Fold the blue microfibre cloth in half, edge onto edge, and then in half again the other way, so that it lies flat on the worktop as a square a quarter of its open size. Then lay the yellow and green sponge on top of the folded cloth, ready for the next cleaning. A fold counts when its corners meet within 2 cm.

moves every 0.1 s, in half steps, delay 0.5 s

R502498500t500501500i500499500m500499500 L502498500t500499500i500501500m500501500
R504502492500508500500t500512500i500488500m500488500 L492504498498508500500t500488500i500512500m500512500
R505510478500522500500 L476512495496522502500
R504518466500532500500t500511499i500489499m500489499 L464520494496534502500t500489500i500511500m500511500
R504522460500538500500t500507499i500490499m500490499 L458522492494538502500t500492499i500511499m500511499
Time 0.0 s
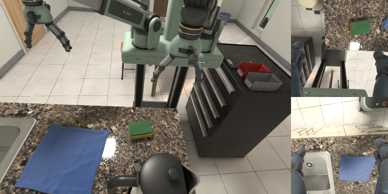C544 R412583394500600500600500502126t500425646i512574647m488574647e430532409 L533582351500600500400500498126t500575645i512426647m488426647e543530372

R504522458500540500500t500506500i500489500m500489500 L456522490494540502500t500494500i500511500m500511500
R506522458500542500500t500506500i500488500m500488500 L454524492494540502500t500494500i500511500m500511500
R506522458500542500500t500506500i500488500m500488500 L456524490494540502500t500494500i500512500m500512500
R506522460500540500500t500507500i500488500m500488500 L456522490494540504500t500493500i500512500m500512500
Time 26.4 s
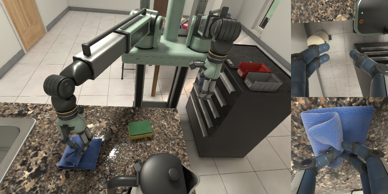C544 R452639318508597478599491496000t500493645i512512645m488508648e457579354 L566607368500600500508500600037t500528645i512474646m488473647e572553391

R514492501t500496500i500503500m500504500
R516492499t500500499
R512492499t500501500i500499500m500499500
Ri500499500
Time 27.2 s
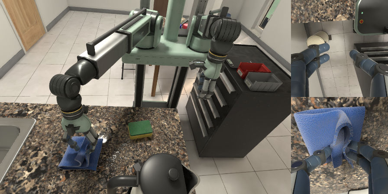C544 R457638318508597478599491496028t500477645i512522647m488522646e461578355 L566607368500600500508500600037t500528645i512474646m488473647e572553391

Rt500499501
hold
hold
hold
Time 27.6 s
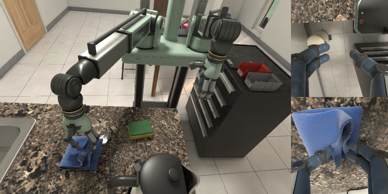C544 R457637318508597479599491496022t500480645i512519646m488520646e461578355 L566607368500600500508500600037t500528645i512474646m488473647e572553391

Rm500501500
R500502500t500505498i500496499m500497499
R500504500t500512495i500490497m500491497
R500506500t500520491i500485494m500485494
R502506500t500518492i500485495m500485495
Ri500489496m500489496
Rt500507498i500492498m500492498
Rt500506498i500493498m500493498
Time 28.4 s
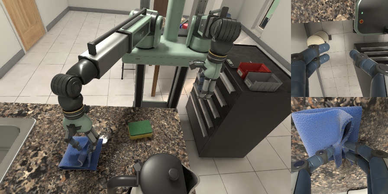C544 R458637318508597478599491496019t500482645i512517646m488518646e462578354 L566607368500600500508500600037t500528645i512474646m488473647e572553391

Rt500507498i500493498
Rt500508497i500492497m500492497
R500496500i500491497m500491497
R496484500t500509496i500491496
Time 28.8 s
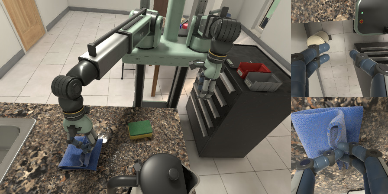C544 R458639318508597478599491496000t500499637i512504642m488504641e462579354 L566607368500600500508500600037t500528645i512474646m488473647e572553391

R496470500i500490496m500490496
R500464502t500510495i500490495
R506466502t500493506i500502503m500502503
Rt500494506i500501503
Rt500495505m500500503
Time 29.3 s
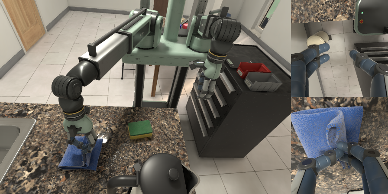C544 R458638318508597479599491496000t500500639i512503643m488504643e462579354 L566607368500600500508500600037t500528645i512474646m488473647e572553391

Rt500499503i500497501m500497501
Rt500502501i500495500m500495500
Rt500503499i500496498m500496498
Rt500512493i500488494m500488494
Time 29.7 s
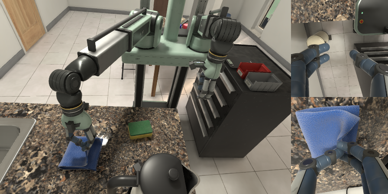C544 R458633318508597478599491496000t500498642i512504645m488505645e461575355 L566607368500600500508500600037t500528645i512474646m488473647e572553391

Rt500498500i500501499m500500499
hold
Rt500498501i500501500
Rt500501500i500499499m500498499
Rt500501500i500498499
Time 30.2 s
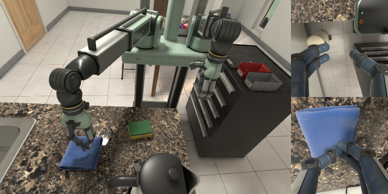C544 R458633318508597478599491496000t500497645i512503647m488504647e462574355 L566607368500600500508500600037t500528645i512474646m488473647e572553391

Rm500498499
hold
hold
Rt500499500i500499499
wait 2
Rt500500499
Rt500501499i500498499m500498499
hold
Rm500497499
R506496504500504500500t500499501i500501500m500499500
R523490513504516500500t500486503i500514502m500513502
R539482522506528498500t500468503i500530502m500530502
R549478528506536498500t500465501i500533500m500534500
R551478530506540498500i500525499
R553482530508540498500t500484498i500518498m500518498
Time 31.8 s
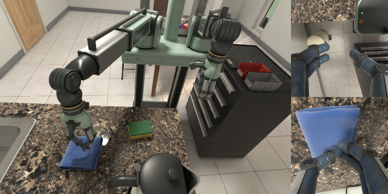C544 R458633318508597478599491496000t500496644i512504646m488504646e462574355 L566607368500600500508500600037t500528645i512474646m488473647e572553391

R553484530508538498500
R553484530508538498500
R551486530508538498500t500498500
R551490530508540498500
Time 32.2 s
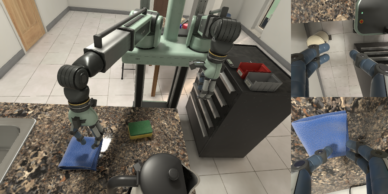C544 R463630321506598480598490482038t500471647i512526648m488526649e467572357 L566607368500600500508500600037t500528645i512474646m488473647e572553391

R551494530508540498500
R551496530508538498500
R551496530508538498500
R553496530508538498500
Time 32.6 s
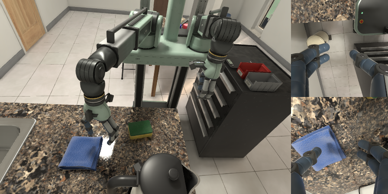C544 R472628326503599483591490459070t500456645i512543647m488543647e477570361 L566607368500600500508500600037t500528645i512474646m488473647e571553391

R551498530508540498500
R551498528508540498500
R551498528508538498500
R553496530508538498500
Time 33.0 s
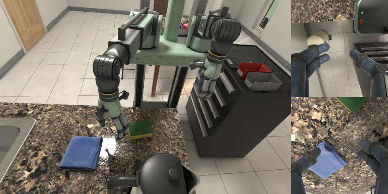C544 R481627331500599487578492438072t500455646i512544646m488543647e485568364 L566607368500600500508500600037t500528645i512474646m488473647e572553391

R551496530508538498500
R551496530508538498500
R549498528506538498500
R547498526506536498500
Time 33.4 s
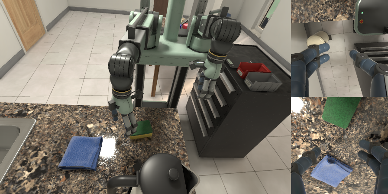C544 R490626337499600492561494421072t500455646i512544646m488543647e494568366 L566607368500600500508500600037t500528645i512474646m488473647e572553391

R539498522506530498500
R525498515504518498500
hold
hold
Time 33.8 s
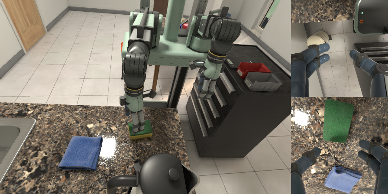C544 R499626342499600496541497409072t500455646i512544646m488543647e501568369 L566607368500600500508500600037t500528645i512474646m488473647e572553391

hold
R500518498t500496500i500503500m500504500
R500538498t500495500i500505500m500506500
R500552498m500505500
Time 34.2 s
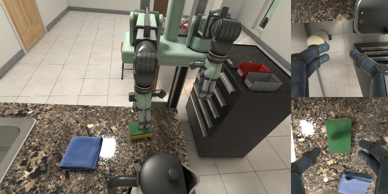C544 R506626346500600500524500403072t500455646i512544646m488543647e506568371 L566607368500600500508500600037t500528645i512474646m488473647e572553391

R500554500
R500552500
R500550500
R502546500
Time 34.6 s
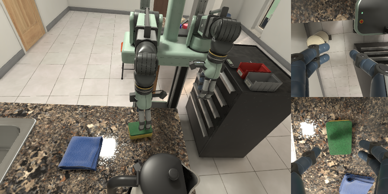C544 R506628346500600500523500403074t500454646i512545646m488545647e506568371 L566607368500600500508500600037t500528645i512474646m488473647e572553391

R502540500
R502524500
hold
hold
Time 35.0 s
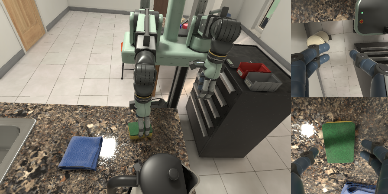C544 R506637346500600500523500403081t500450646i512549646m488548647e506576371 L566607368500600500508500600037t500528645i512474646m488473647e572553391

hold
Rt500507500i500494500m500494500
Rt500513500i500488500m500488500
Ri500488500m500488500
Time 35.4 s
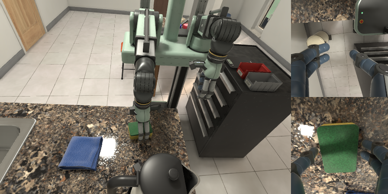C544 R506644346500600500523500403081t500450646i512549646m488549647e507582371 L566607368500600500508500600037t500528645i512474646m488473647e572553391

Rt500508500i500488500m500488500
Rt500502500i500498500m500498500
Rt500512498i500491499m500491499
Rt500522495i500485497m500485497
Rt500527493i500480496m500480496
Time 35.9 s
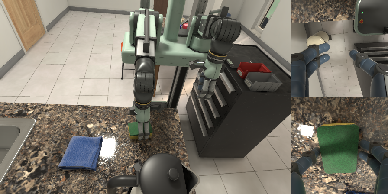C544 R506644346500600500523500403066t500458646i512542646m488542647e507582371 L566607368500600500508500600037t500528645i512474646m488473647e572553391

R498494500t500524493i500481496m500481496
R494468498t500516496i500486497
R488440495500502500500t500508499i500491499m500491499
R475418487500504500500t500504500i500494500m500494500
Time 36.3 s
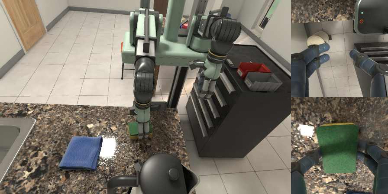C544 R506644346500600500523500403055t500464645i512536646m488536647e507582371 L566607368500600500508500600037t500528645i512474646m488473647e572553391

R461414478500508500500t500502500i500496500m500496500
R434430463500512500500t500502500i500497500m500497500
R410452450500514500500t500502500i500497500m500497500
R393474441500516500500t500502500i500498500m500497500
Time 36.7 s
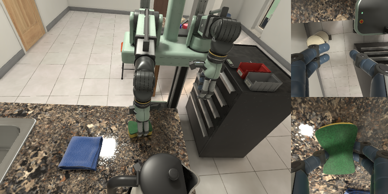C544 R506641345500600500523500403030t500478643i512525645m488525645e506581371 L566607368500600500508500600037t500528645i512474646m488473647e572553391

R387486437500516500500m500497500
R385492437500516500500t500503499m500497499
R385496437500516502500i500497499m500497499
R387500439500518502500t500504499m500497499
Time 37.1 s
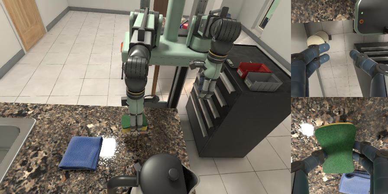C544 R498628341500600500518500402037t500473645i512527646m488527647e501570367 L566607368500600500508500600037t500528645i512474646m488473647e572553391

R391506441500518502500
R410518452500514500500t500504499
R432530463498510500500
R455540476498506500500i500497499
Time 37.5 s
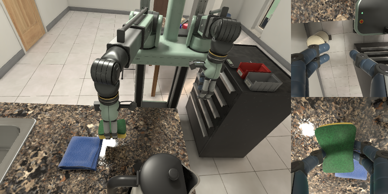C544 R478625330501600500509500400041t500470646i512528647m488528647e485567356 L566607368500600500508500600037t500528645i512474646m488473647e572553391

R469546483498504502500
R477548489500504502500
R486548493
R492532494i500496500
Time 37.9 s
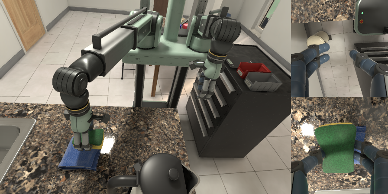C544 R460627321501600501499501400044t500469646i512529647m488529647e469567345 L566607368500600500508500600037t500528645i512474646m488473647e572553391

hold
hold
Rm500497499
hold
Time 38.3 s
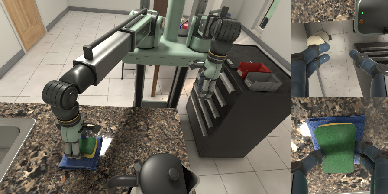C544 R454635317500600500496500400044t500468646i512530647m488529647e463574341 L566607368500600500508500600037t500528645i512474646m488473647e572553391

hold
Rt500503500i500498500m500498500
Rt500496500i500505500m500505500
Rt500488500i500513500m500513500
Rt500486499i500514499m500514499
Rt500488499i500513499m500513499
Rt500493499i500507499m500507499
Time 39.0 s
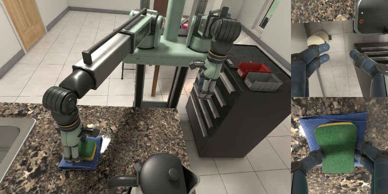C544 R454639317500600500496500400045t500468646i512530647m488530647e462578341 L566607368500600500508500600037t500528645i512474646m488473647e572553391

Rt500498500i500503500m500503500
hold
R502482502t500501500
R502454506i500499500m500499500
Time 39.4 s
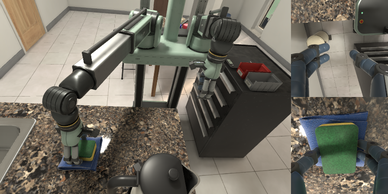C544 R454639317500600500496500400069t500456646i512542647m488542647e462578341 L566607368500600500508500600037t500528645i512474646m488473647e572553391

R505428514
R509416524
R514412543
R523412565
R530414585
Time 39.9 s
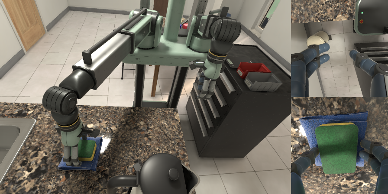C544 R454638317500600500496500400077t500452645i512547647m488547647e462577341 L566607368500600500508500600037t500528645i512474646m488473647e572553391

R534418597
R532428593
R528442579
R518460553
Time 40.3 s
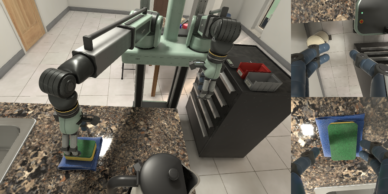C544 R455625321500600500496500400076t500453645i512546647m488546647e463566344 L566607368500600500508500600037t500528645i512474646m488473647e572553391

R509480530
hold
hold
hold
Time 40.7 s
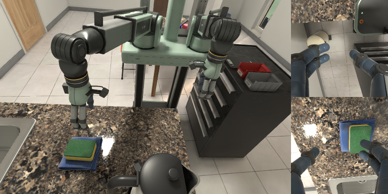C544 R460611336500600500496500400076t500453645i512546647m488546647e468555360 L566607368500600500508500600037t500528645i512474646m488473647e572553391

R502498500
hold
hold
hold
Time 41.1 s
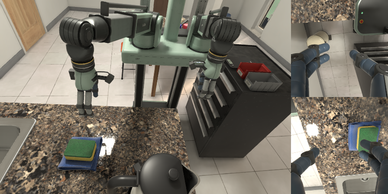C544 R462606343500600500496500400076t500453645i512546647m488546647e470551366 L566607368500600500508500600037t500528645i512474646m488473647e572553391

R500498500
hold
hold
hold
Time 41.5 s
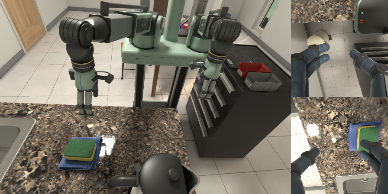C544 R463606343500600500496500400076t500453645i512546647m488546647e470551366 L566607368500600500508500600037t500528645i512474646m488473647e572553391

hold
hold
hold
hold
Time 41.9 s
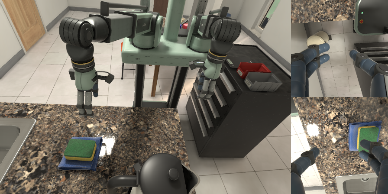C544 R463606343500600500496500400076t500453645i512546647m488546647e470551366 L566607368500600500508500600037t500528645i512474646m488473647e572553391

done
